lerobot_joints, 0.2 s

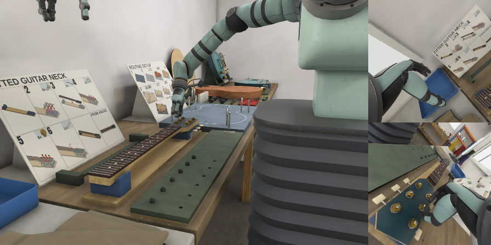R joints 77 53 -125 56 -21 65 42, 488 -324 62, 0 0 -100, -3 100 0, 5, tips 15 27 91, 15 52 92, 5 37 62. L joints 77 76 -54 110 101 -94 82, 501 254 389, 0 0 -100, -100 0 0, 70, tips 12 2 105, 18 -80 105, 3 -81 105. Torso joints 386. Base. Camera 77 774 329, 32 -92 -24, -94 -33 0
{"right_j1.pos": 76.9, "right_j2.pos": 52.7, "right_j3.pos": -124.7, "right_j4.pos": 56.0, "right_j5.pos": -20.8, "right_j6.pos": 65.0, "right_j7.pos": 41.6, "right_grip.pos": 6, "right_thumb_x.pos": 14.9, "right_thumb_y.pos": 27.2, "right_thumb_z.pos": 90.5, "right_index_x.pos": 14.8, "right_index_y.pos": 52.0, "right_index_z.pos": 91.5, "right_middle_x.pos": 5.2, "right_middle_y.pos": 36.8, "right_middle_z.pos": 61.9, "left_j1.pos": 77.3, "left_j2.pos": 75.5, "left_j3.pos": -54.3, "left_j4.pos": 110.2, "left_j5.pos": 101.0, "left_j6.pos": -94.1, "left_j7.pos": 81.9, "left_grip.pos": 87, "left_thumb_x.pos": 12.2, "left_thumb_y.pos": 2.0, "left_thumb_z.pos": 104.7, "left_index_x.pos": 17.5, "left_index_y.pos": -80.2, "left_index_z.pos": 105.3, "left_middle_x.pos": 3.4, "left_middle_y.pos": -80.6, "left_middle_z.pos": 105.4, "t1.pos": 386.4, "forward.pos": 0.0, "left.pos": 0.0, "turn_left.pos": 0.0}

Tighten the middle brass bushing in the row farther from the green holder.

{"right_j1.pos": 75.9, "right_j2.pos": 50.5, "right_j3.pos": -124.6, "right_j4.pos": 52.2, "right_j5.pos": -22.9, "right_j6.pos": 69.2, "right_j7.pos": 37.7, "right_grip.pos": 6, "right_thumb_x.pos": 14.9, "right_thumb_y.pos": 26.8, "right_thumb_z.pos": 90.7, "right_index_x.pos": 14.6, "right_index_y.pos": 52.5, "right_index_z.pos": 91.4, "right_middle_x.pos": 5.4, "right_middle_y.pos": 36.1, "right_middle_z.pos": 61.5, "left_j1.pos": 77.3, "left_j2.pos": 75.5, "left_j3.pos": -54.3, "left_j4.pos": 110.3, "left_j5.pos": 101.1, "left_j6.pos": -94.1, "left_j7.pos": 81.9, "left_grip.pos": 87, "left_thumb_x.pos": 12.3, "left_thumb_y.pos": 2.0, "left_thumb_z.pos": 104.8, "left_index_x.pos": 17.5, "left_index_y.pos": -80.3, "left_index_z.pos": 105.3, "left_middle_x.pos": 3.4, "left_middle_y.pos": -80.8, "left_middle_z.pos": 105.4, "t1.pos": 386.4, "forward.pos": 0.0, "left.pos": 0.0, "turn_left.pos": 0.0}
